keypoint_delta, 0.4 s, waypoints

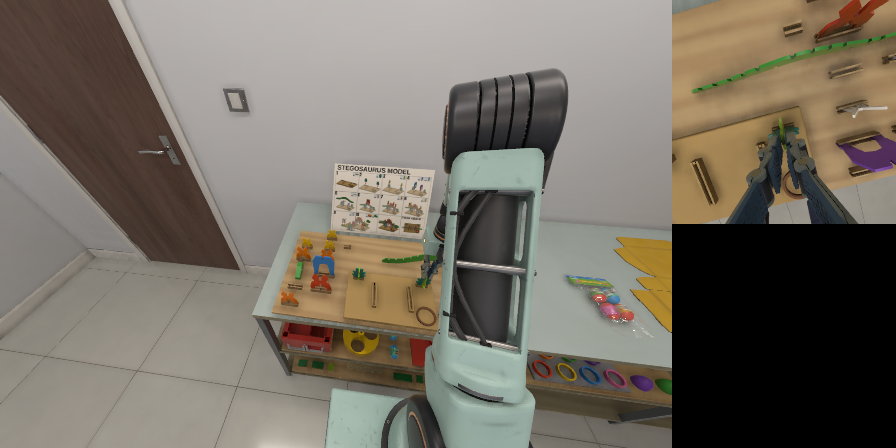R 304 624 433, 1 100 1, 99 -1 -14, 8. Base. Camera 735, 0 68 73, 100 0 0

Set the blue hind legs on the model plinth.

R489467502486500500515500500 B500500500
